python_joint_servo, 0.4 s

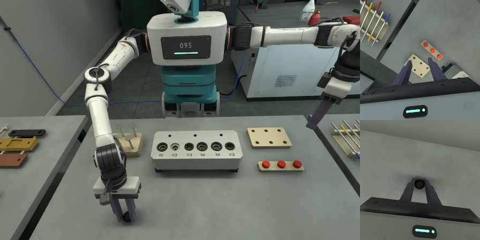R joints 87 15 -106 44 -88 60 -153, 701 -183 26, 31 2 -95, 6 -100 0, 34. L joints 111 75 -94 96 -83 106 -107, 418 445 227, 0 0 -100, 78 -63 0, 55. Torso joints 341. Base. Camera 861 58 664, -70 -11 -71, -9 99 -7
right.servo_j([1.513, 0.268, -1.857, 0.763, -1.539, 1.039, -2.667])
right.gripper.move(0.034)
left.servo_j([1.942, 1.305, -1.636, 1.677, -1.441, 1.853, -1.865])
left.gripper.move(0.055)
torso.move(0.341)
base.move(0.000, 0.000, 0.000)

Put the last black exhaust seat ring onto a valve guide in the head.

right.servo_j([1.661, 0.416, -1.865, 1.175, -1.556, 1.095, -2.584])
right.gripper.move(0.025)
left.servo_j([1.943, 1.305, -1.635, 1.676, -1.440, 1.854, -1.865])
